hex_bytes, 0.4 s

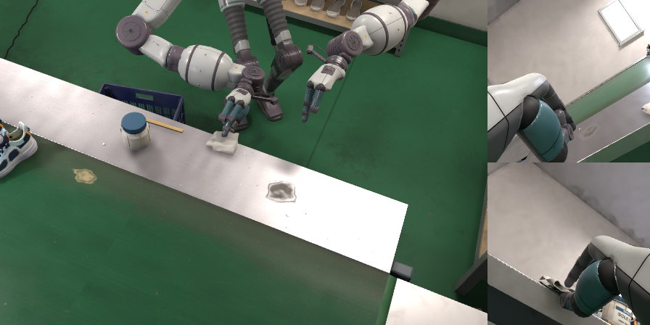R -10 1176 997, -38 44 -82, -17 -90 -40, 3, tips 22 41 153, 24 74 155, 8 54 93. L 226 1070 975, -27 76 -59, 31 65 70, 0, tips 30 -54 100, 26 -59 153, 8 -54 93. Camera 1997, 3 80 60, 100 -4 0

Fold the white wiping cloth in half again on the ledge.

7FB8457F8800800800FEB7FE84880280C7B47FF800800800800800800800800800FFF800800800800800800800800800
